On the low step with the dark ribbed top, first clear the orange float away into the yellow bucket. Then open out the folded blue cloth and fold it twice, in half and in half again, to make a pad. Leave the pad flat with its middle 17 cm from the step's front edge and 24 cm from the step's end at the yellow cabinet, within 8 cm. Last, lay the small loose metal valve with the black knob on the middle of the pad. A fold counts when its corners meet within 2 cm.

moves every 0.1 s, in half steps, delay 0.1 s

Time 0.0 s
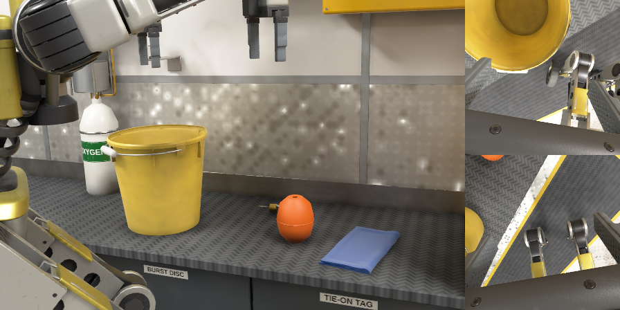C514 R513519528500600500539500408110e506474457 L442524593500600500539500408110e375490609

hold
L501500501
L509500503
L523502505503498500500
L537504507504496498500
L551506510507494498500
L568510509508494497500
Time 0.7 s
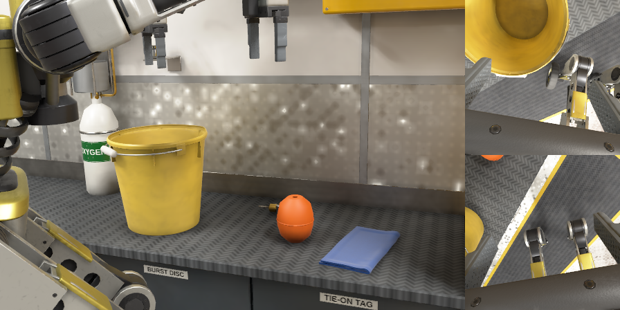C514 R513519528500600500539500408110e506474457 L447525594500600502540501409110e378486609

L585516506508498494500
L599524500510500493500
L609534492508502491500
L617544478507506490500
L618552465505510489500
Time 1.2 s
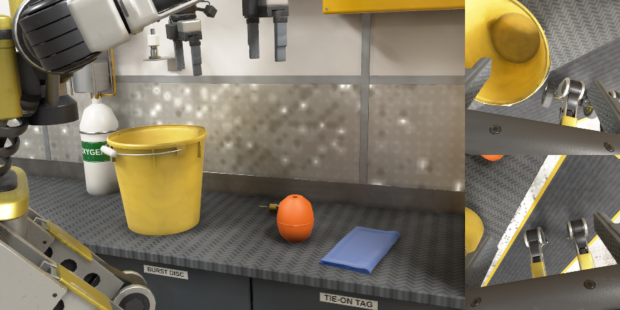C514 R513519528500600500539500408110e506474457 L470530594504599509543507410110e398473608

L615560451504512487500
L607564442501514487500
L596564433497514489500
L580560433494514489500
L565552437495512490500e564520473
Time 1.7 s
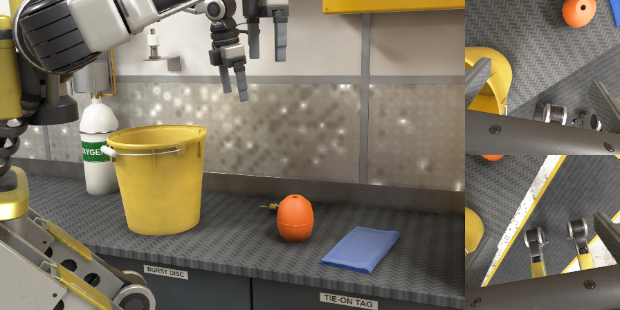C514 R513519528500600500539500408110e506474457 L499546581514598510533505406110e426473601

L547540448496510493500e547514476
L530526465497506494500
L514512483
L504504496
hold
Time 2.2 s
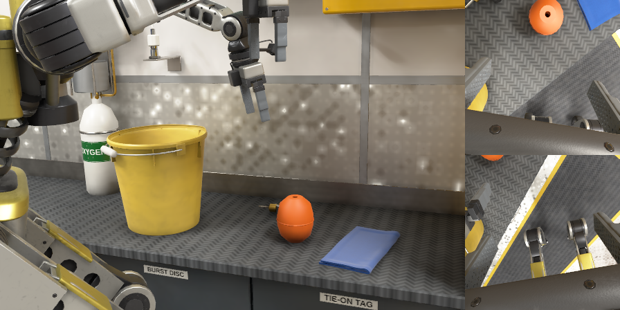C514 R513519528500600500539500408110e506474457 L510556569520598506527501404110e438477596

hold
hold
L519538504502502489500
L537578510504502479500e516552507
L543598513505500477500e520566505
L541596511505500477500e520574502
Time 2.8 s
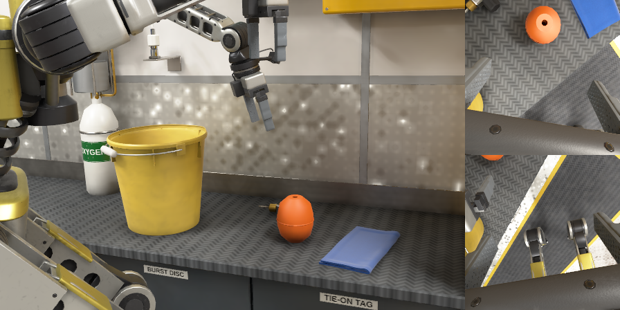C514 R513519528500600500539500408110e506474457 L513564570527596507526500403110e439482596

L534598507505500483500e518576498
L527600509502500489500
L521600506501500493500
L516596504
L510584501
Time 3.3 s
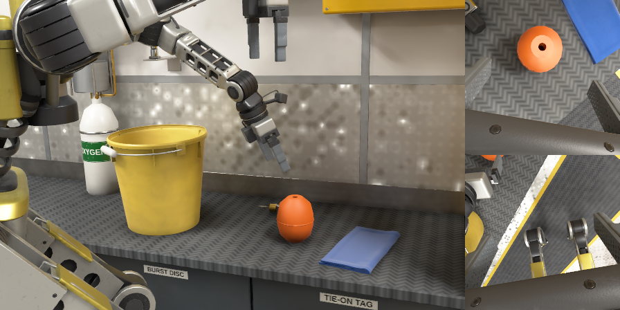C514 R513519528500600500539500408110e506474457 L522590573539592510526499403110e445501594

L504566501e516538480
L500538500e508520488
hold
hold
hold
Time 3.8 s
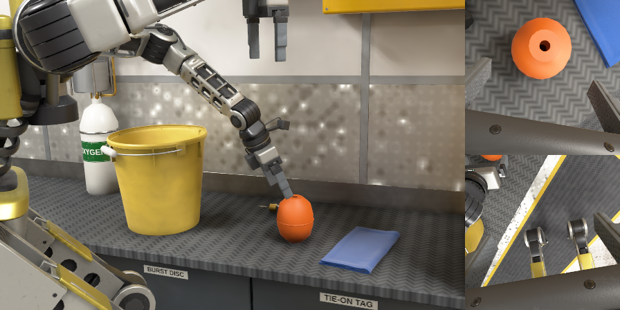C514 R513519528500600500539500408110e506474457 L523604573540591510526499403110e448510591

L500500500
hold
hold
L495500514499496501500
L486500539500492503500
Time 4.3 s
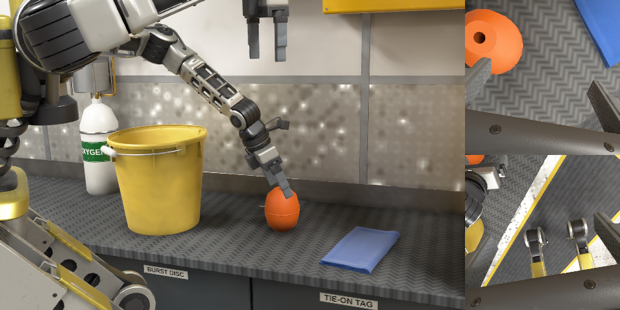C514 R513519528500600500539500408110e506474457 L523604573540591510526499403110e448510591

L479498557499488504500
L479498560499486504500e467510526
L484498546499490504500e478508518
L491502522e490504507
L499500504500498500500
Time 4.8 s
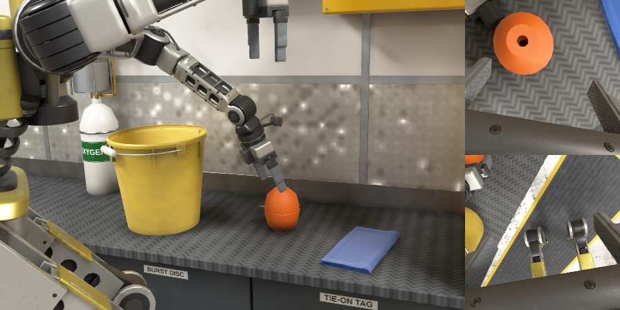C514 R513519528500600500539500408110e506474457 L518603586535593513535499406110e442511596

hold
hold
L502504504
L504524523500496500500
L507548539500492500500
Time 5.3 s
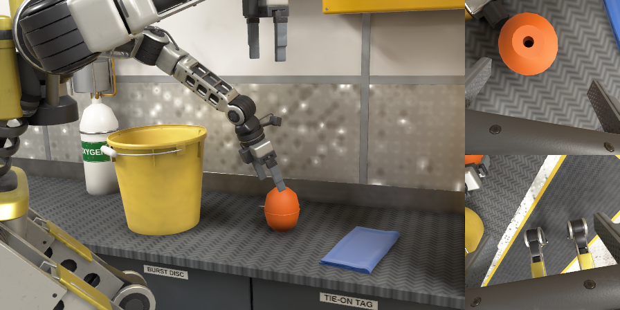C514 R513519528500600500539500408110e506474457 L519604587535593513536499407110e443513595

L514566535
L520570522
L524564512
L522554509
L516542507
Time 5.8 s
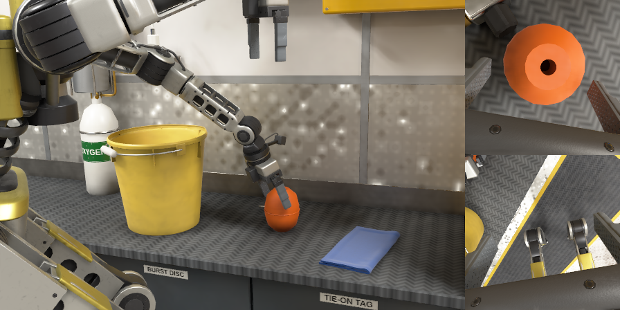C514 R513519528500600500539500408110e506474457 L522620593534593514539499408110e446525588

L513532507
L507518504
hold
hold
L500500500500500500468
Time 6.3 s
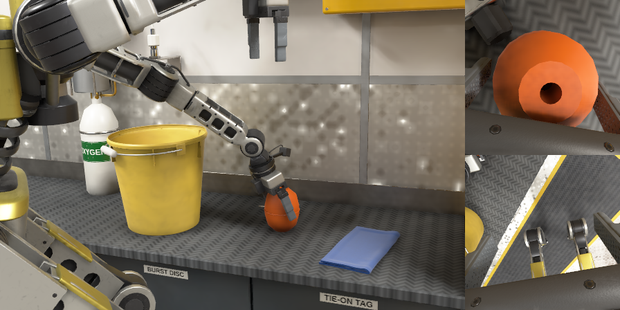C514 R513519528500600500539500408110e506474457 L525627594535593514539499408110e448533580

hold
hold
hold
L500494500
L499462499
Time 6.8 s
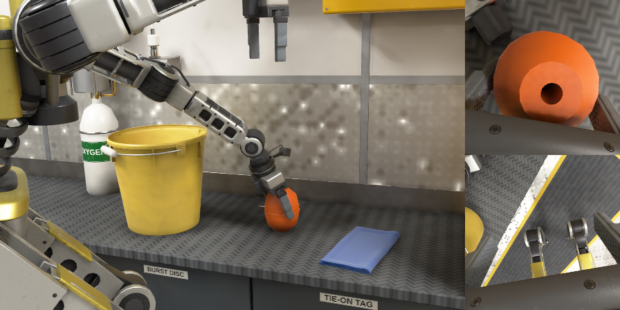C514 R513519528500600500539500408110e506474457 L525627594534593514539499408091e448532581

L496432499e492434550
L496444499
L496480499
hold
hold
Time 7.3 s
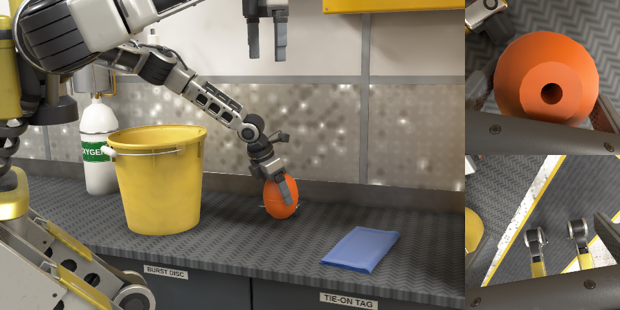C514 R513519528500600500539500408110e506474457 L524617594534593514539499408091e447523588

L489456503497494503500
L475414506496490507500
L465392511495486509500
L459398508492486512500e465424544
L455398510492486512500
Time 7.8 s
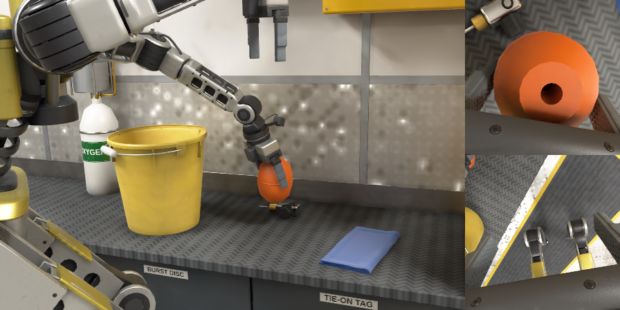C514 R513519528500600500539500408110e506474457 L520603595530594514545499411091e442513595

L452398510492486512500
L451400511492486512500
L454402511492486512500
L452402510492486512500e454448520
L451402511492486512500e454452517
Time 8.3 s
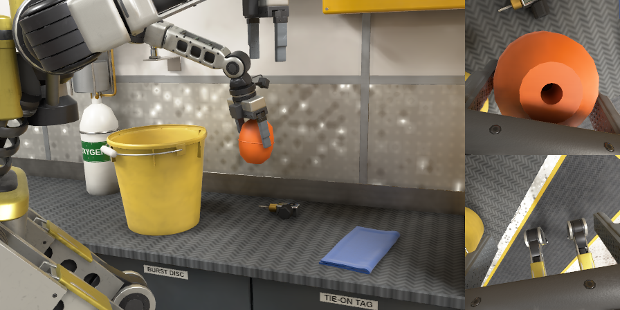C514 R513519528500600500539500408110e506474457 L508577598519598510556498417091e431497604

L441406516493486510500e445456517
L431416520493484510500
L417438527495482509500
L406458533495480506500
L398478536496480504500
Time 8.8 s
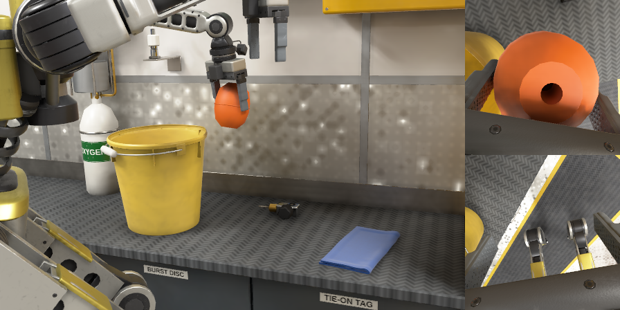C514 R513519528500600500539500408110e506474457 L491554603510599506567498426091e415487609

L396490537499482504500
L395496539499482504500
L395498539499482504500
L398502538500482503500
L402512537500482503500
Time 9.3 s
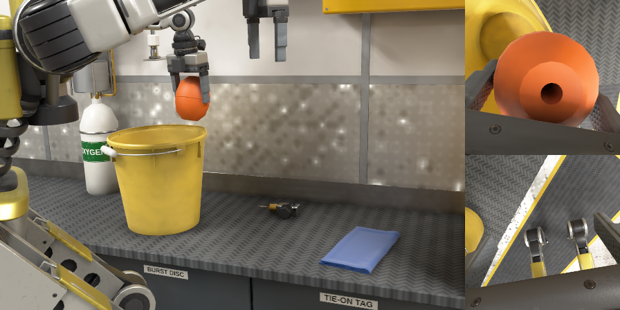C514 R513519528500600500539500408110e506474457 L464551613506600506579498439091e388493612

L417540532499484501500
L440572523500490500500
L466594512501494501500
L487604505503498500500
L499606501
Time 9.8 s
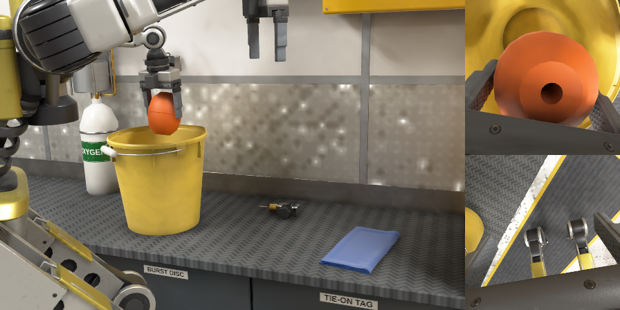C514 R513519528500600500539500408110e506474457 L445565620505600506586499448091e371501609

L500606500
L500608500
L500608500
L501606499
L503604500e554528507
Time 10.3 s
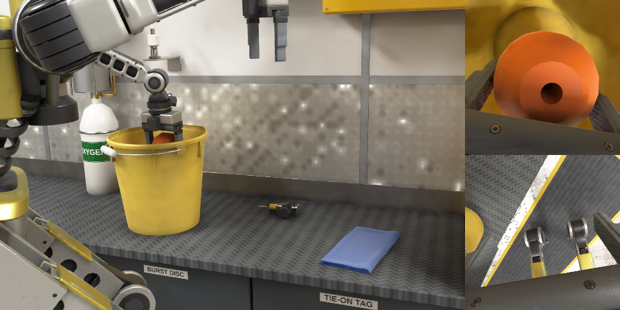C514 R513519528500600500539500408110e506474457 L445597620505600507586500448091e383503612

L500600500e551536504
L500590500e544540500
L503564500e537530499
L500544500e524522498
L500534500e518516498
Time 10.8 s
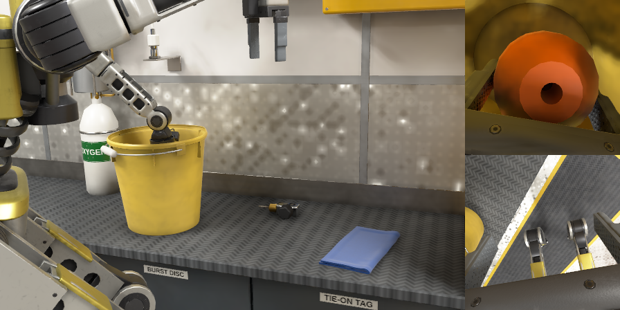C514 R513519528500600500539500408110e506474457 L445618620505600507586499448091e393511612

L500530500
L500518500
L500506500
hold
hold
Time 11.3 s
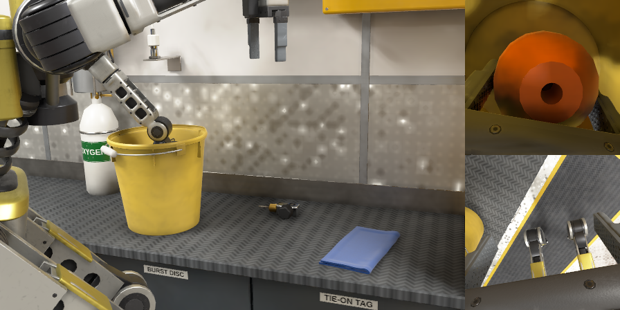C514 R513519528500600500539500408110e506474457 L445625620505600507586499448091e397514612

L500502500500500500519
hold
hold
hold
L500478500
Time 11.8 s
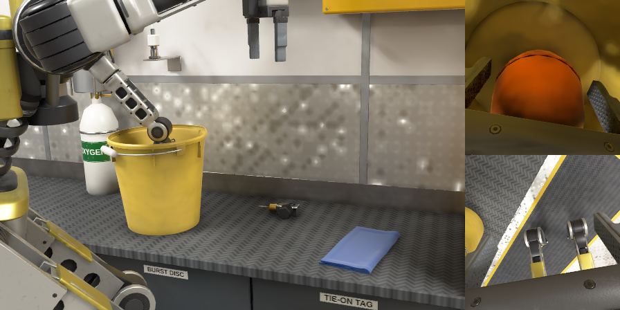C514 R513519528500600500539500408110e506474457 L445625620505600507586499448110e397514612

L500442500
L500412500
L500398500
L500394500
L500390500
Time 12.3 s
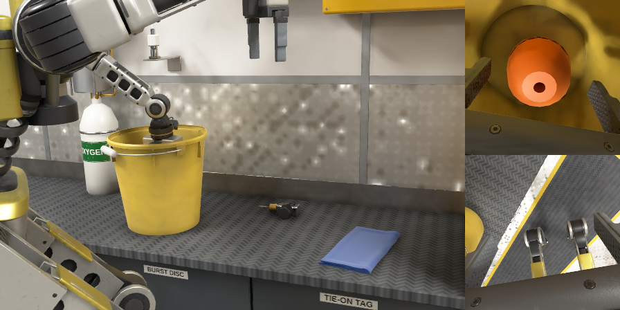C514 R513519528500600500539500408110e506474457 L445606620505600507586499448110e387507612

L500388500
L500388500
L501388499
L503388497
L518398487501504499500
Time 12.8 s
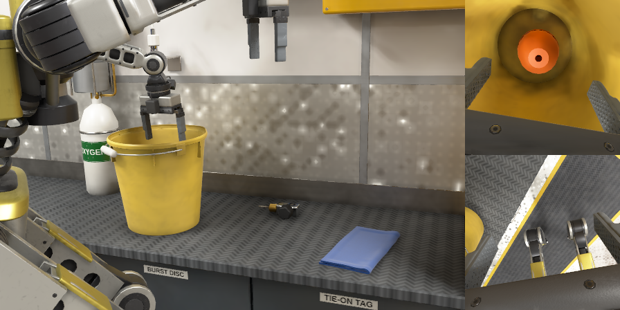C514 R513519528500600500539500408110e506474457 L445576620506600507586499448110e374502609

L543414472504510496500
L571444457505516491500
Re500500500 L589476446507520487500e561486517
L596498439508522486500
L597504438508522486500
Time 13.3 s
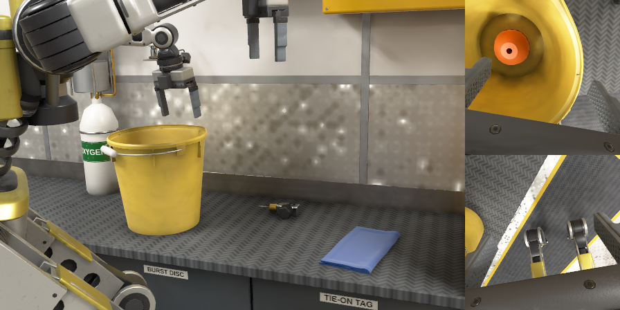C514 R513519528500600500539500408110e506474457 L464560608516598512577495436110e384499612

L596508436508520486500
L597506438508520486500
L597506438508522486500
L599510439508522486500
L597516440508522486500e592498485
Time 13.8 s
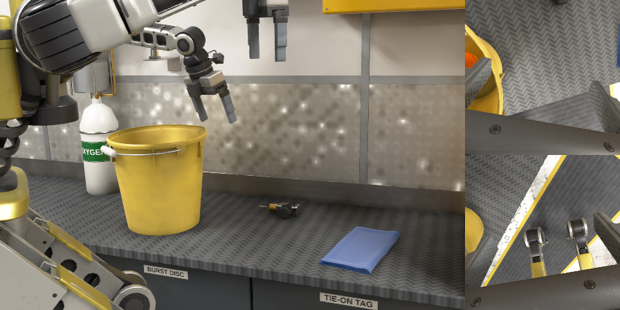C514 R513519528500600500539500408110e506474457 L487562593529595514564492423110e403498613

L596522442509522484500
L596528445509522484460
L596534445508522486460
L596538448508522486462
L593542451508522486500
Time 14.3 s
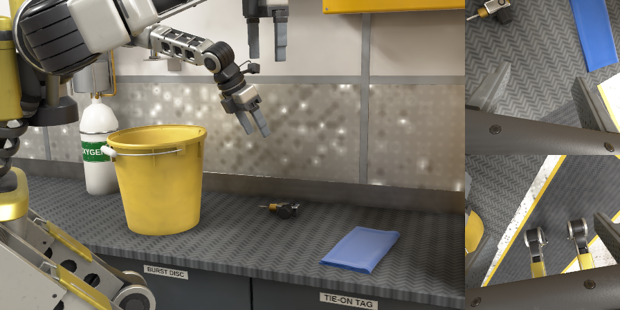C514 R513519528500600500539500408110e506474457 L513569578544589514546492411061e427501606

L593544451508520486500e571530454
L593544451508520486500e568530448
L592544449509522484500e565534443
L590546451509522484500
L592544452508520486500
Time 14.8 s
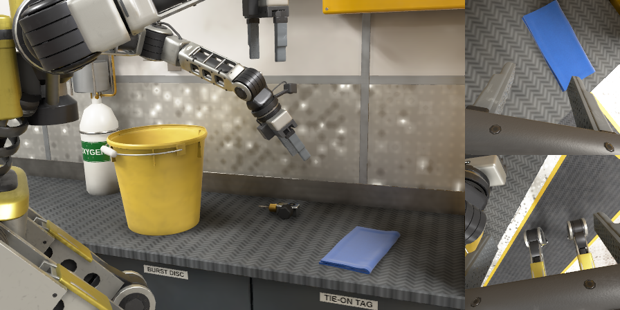C514 R513519528500600500539500408110e506474457 L540582562558581510525494403060e449512589

L592544452508520486500
L588542454508520486500
L582540457510520487500
L572534464508516488500
L543520480504508493500
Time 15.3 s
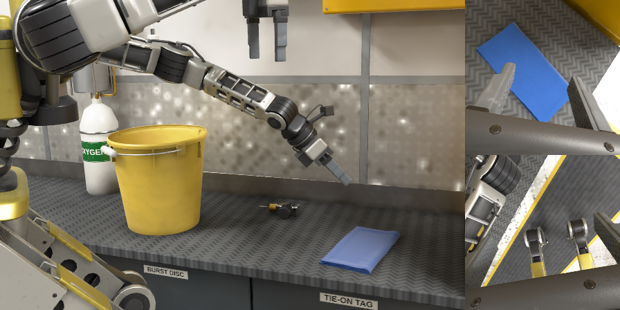C514 R513519528500600500539500408110e506474457 L561592550568574504508499400060e460521571

hold
L502500507501500499500
hold
L500502503
R500508500e500508500 L499508501e501502501
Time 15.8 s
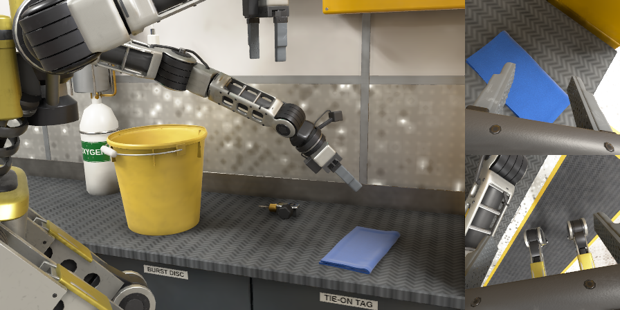C514 R513519528500600500539500408110e506474457 L564594549569572504506500400060e462525563

R500520500e500520500 L499520501e501514501
R500534500e500534500 L500532500e500530500
R500544500e501542499 L500544500e500542497
R500554500e501546499 L500554500e500550492
R500550500e501544499 L500550500e500548494
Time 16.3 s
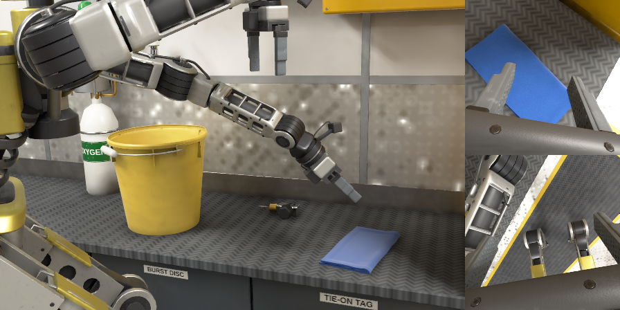C514 R513527528500600500539500408110e506480457 L564602549569572504506500400060e462530562

R500542500e500542500 L500542500e500542497
R500536500e500538500 L500536500e501538501
R500538500e500540500 L501538501e500538500
R500540500e500540500 L501540501e500540500
R500542500e500542500 L500540500e500542500
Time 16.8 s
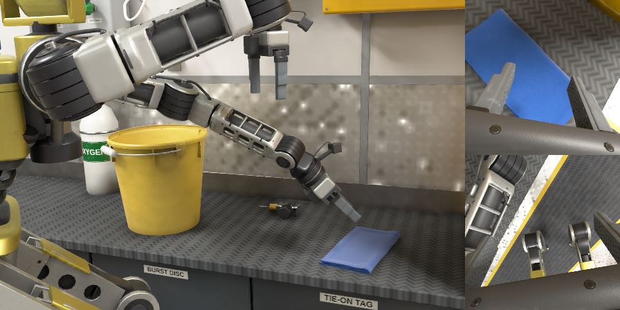C514 R513538528500600500539500408110e507492456 L564614549569572504506500400060e462542562

R500540500e500540500 L499540499e500540500
R500538500e500538500 L500540500e500538500
R500540500e500540500 L501540499e500540500
R500540500e500542500 L500540500e500542503
R500542500e500542500 L500540500e499542501
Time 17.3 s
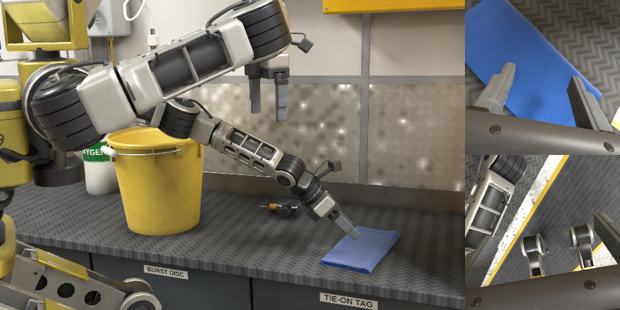C514 R513549528500600500539500408110e507502456 L564624549569572504506500400060e462553562

R500536500e499538501 L501536501e500538503
R500526500e496534502 L500528500e500530508
R500512500 L500512500
hold
hold
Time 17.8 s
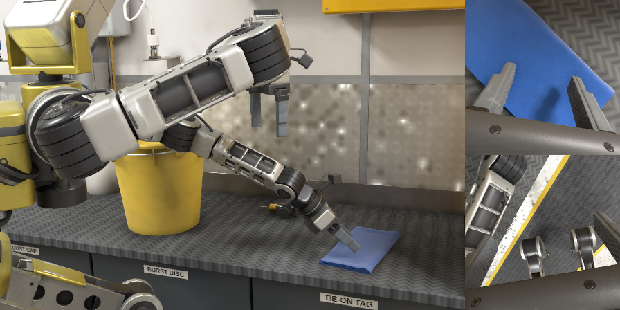C514 R513556528500600500539500408110e506512457 L564631549569572504506500400060e462561563

hold
hold
hold
L500504500
L500510500
L500512500
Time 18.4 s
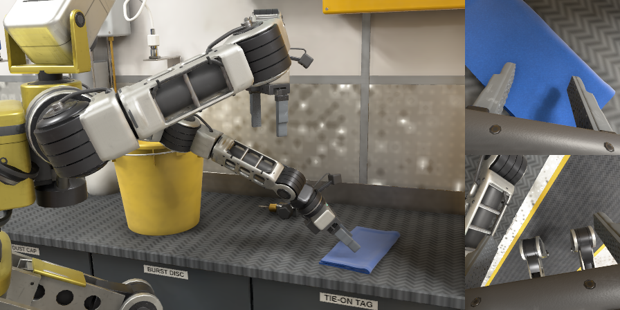C514 R513556528500600500539500408110e506511457 L564632549569572504506500400060e462562562

L500510500
L500510500
L499510499
L500512500
L500512500
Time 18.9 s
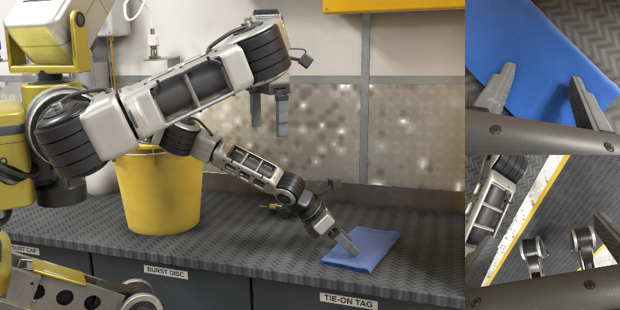C514 R513556528500600500539500408110e506511457 L564634549569572504506500400060e462563561

L500512500
L500510500
L500512500
L500500500
hold
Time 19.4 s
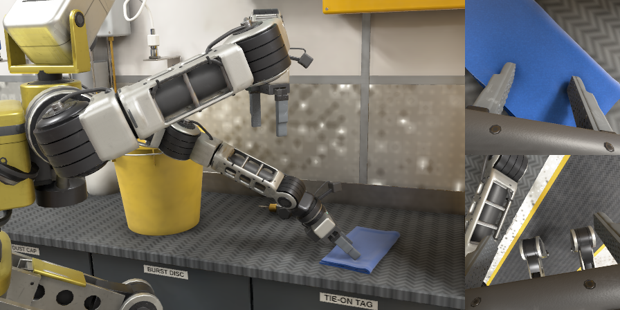C514 R513556528500600500539500408110e506511457 L564636549570572504506500400060e462565559

hold
hold
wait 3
Le503494500
L499502499e506484497
Le508480494
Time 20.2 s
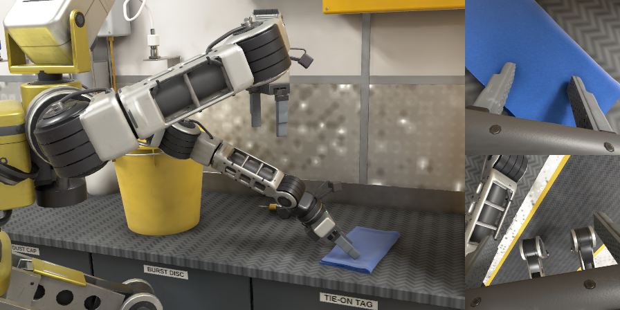C514 R513556528500600500539500408110e506511457 L564636549570572504506500400060e462564559

Le510480493
Le508480491
Le507482490
Le507482487
Le508482486
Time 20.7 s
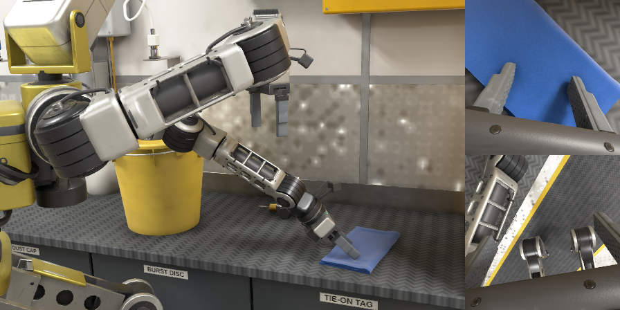C514 R513556528500600500539500408110e506511457 L564636549570572504506500400060e465558556

Le508484486
hold
Le503494491
hold
hold
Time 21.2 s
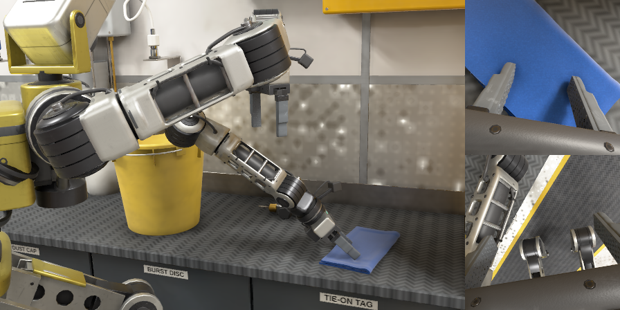C514 R513556528500600500539500408110e506511457 L564636549569572504506500400060e467556554

hold
hold
R480520501505486494460 L500502500
R458542501511474488460 L496504502
R451548503514470485460 L472504509499500504500e499472530
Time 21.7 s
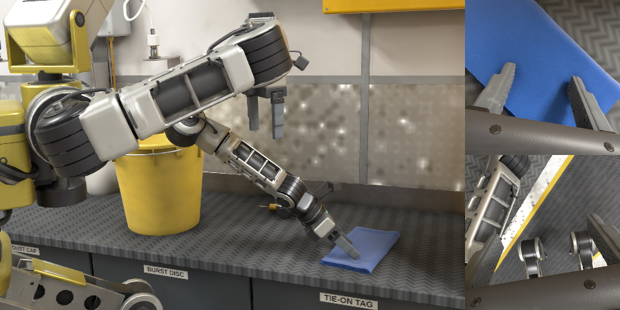C514 R509560528504600504548502412070e507513454 L564636549570572504506500400060e467556554

R453546503514470488460 L445506517499498510500e495454555
R453546503514470488466 L428506521499498513500e487458573
R452548501512470487500 L423504518499498513500e473468581
R448550503512468487500 L419504519499498513500e464484585
R448550503514468485500 L420504518499498513500e459494579
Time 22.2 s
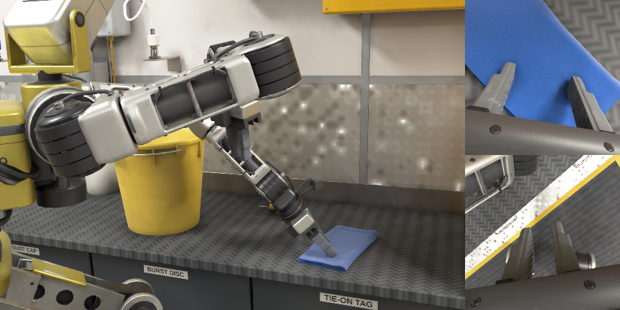C514 R497572529513598517569504427021e509516450 L549636553563577505507500400060e464547568

R448548503515468487500 L421504519499498513500e453500574
R446548502515468487500 L421504519498498514500e450506568
R448550503514468485500 L420504521498498514500e450506562
R446550504512468487500 L420504521499498513500e456496552
R462534503508476491500 L421504522499498513500e457490545
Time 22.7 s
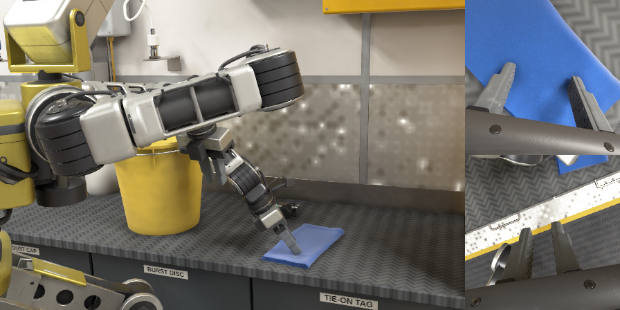C514 R483585529518592534587501451021e511520450 L528636558554584505509499400060e452547587

R483514501 L423504521499498513500e455492542
L433504519500498511500e457502537
R500502500500500500500 L448504514499500510500e465504528
L456502511499500507500
L461502512499498507500
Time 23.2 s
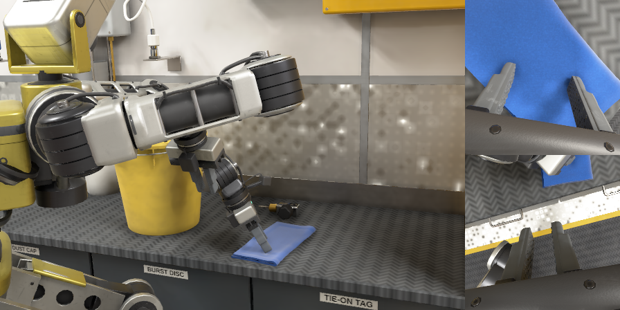C514 R479588530518591538591500458021e511523451 L511636563546589504510499401060e441546597

R505520510 L473480511500496506500
R512548525 L490446513500494503500
R514560532 L505442521500484500500
R514554532 L512466534500472500461
R512544528 L514490541499466501500e506492497
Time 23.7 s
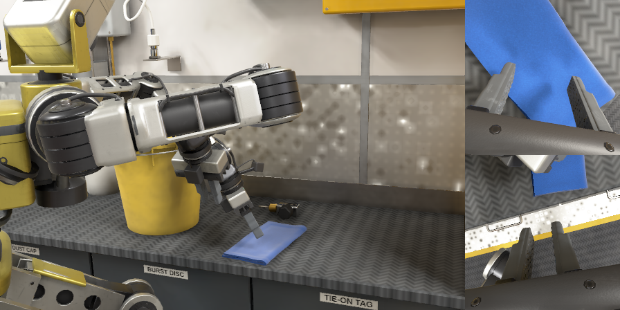C514 R482597535518591538591500458021e511528455 L507628567543590508519500402060e436541601

R512540525 L515498542500464500500
R511536524 L513500542500464500500
R509536525 L510502542500466500500
R511536524 L511500541500466500500
R511538524 L511502541501464501500
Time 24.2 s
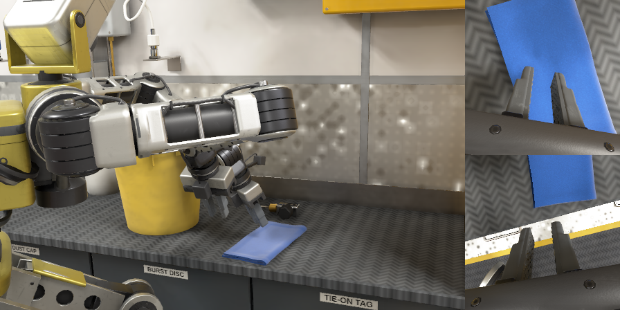C514 R485608542518591538591500458021e510535461 L510627578538590521550499413021e437541601

R511536524 L511502541499464501500
R511536524 L511502541499466501500
R509536525 L511502541500466500500e517502488
R511536524 L511502541500466500500
R511536524 L511500541500466500500
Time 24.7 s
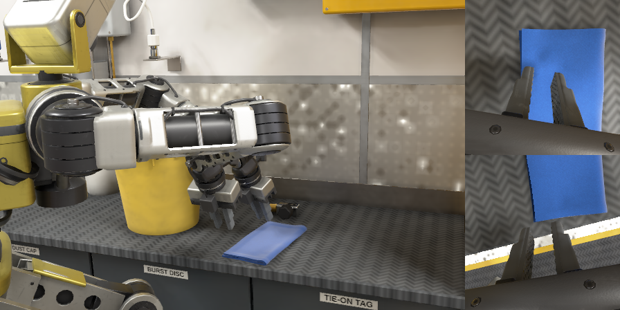C514 R488618548518591538591500458021e508542466 L514628589528591531575499434021e440543598

R511536524 L511500541500464500500
R508538524 L510502539500464500500
R511536524 L508502541500466500500
R508526518 L508500527500476500500
L503500511
